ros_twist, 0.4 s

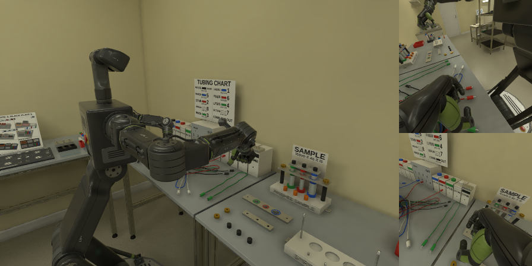R 425 -380 1070, -12 43 -90, 97 26 0, 17, tips 17 25 106, 17 69 108, 7 44 74, -10 41 66, -21 39 60. L 316 112 948, -44 -2 -90, -4 100 0, 16, tips 17 -25 106, 17 -69 108, 6 -44 74, -10 -40 66, -21 -39 60. Base. Camera -148 -995 1445, 53 80 -28, 83 -55 -1

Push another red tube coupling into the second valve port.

right_twist: {linear: {x: -0.001, y: -0.001, z: 0.000}, angular: {x: 0.00, y: 0.00, z: 0.00}}
right_gripper: {position: 0.017}
right_thumb: {thumb_x: 0.000, thumb_y: 0.000, thumb_z: 0.000}
right_index: {index_x: 0.000, index_y: 0.000, index_z: 0.000}
right_middle: {middle_x: 0.000, middle_y: 0.000, middle_z: 0.000}
right_ring: {ring_x: 0.000, ring_y: 0.000, ring_z: 0.000}
right_little: {little_x: 0.000, little_y: 0.000, little_z: 0.000}
left_twist: {linear: {x: -0.001, y: -0.001, z: 0.000}, angular: {x: 0.00, y: 0.00, z: 0.00}}
left_gripper: {position: 0.017}
left_thumb: {thumb_x: 0.000, thumb_y: 0.000, thumb_z: 0.000}
left_index: {index_x: 0.000, index_y: 0.000, index_z: 0.000}
left_middle: {middle_x: 0.000, middle_y: 0.000, middle_z: 0.000}
left_ring: {ring_x: 0.000, ring_y: 0.000, ring_z: 0.000}
left_little: {little_x: 0.000, little_y: 0.000, little_z: 0.000}
cmd_vel: {linear: {x: -0.004, y: 0.005}, angular: {z: -0.399}}
